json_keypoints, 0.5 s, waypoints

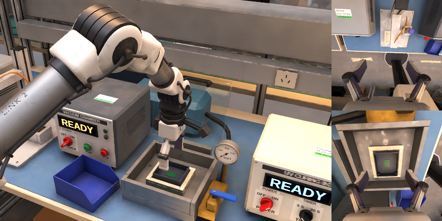R 600 -420 966, 0 0 -100, -100 0 0, 91. L 563 248 1255, 0 0 -100, 0 -100 0, 96. Camera -125 -727 1586, 79 35 -51, 42 -91 1
{"right": {"points": [599.7, -420.3, 1086.2, 655.0, -420.1, 966.3, 544.5, -419.9, 966.2]}, "left": {"points": [563.1, 247.8, 1374.8, 563.0, 189.8, 1254.8, 562.9, 305.8, 1254.8]}}

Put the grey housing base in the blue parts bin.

{"right": {"points": [599.2, -421.9, 1040.8, 654.4, -421.7, 920.7, 543.9, -421.5, 920.8]}, "left": {"points": [563.8, 247.3, 1374.6, 563.5, 189.4, 1254.6, 563.5, 305.4, 1254.7]}}
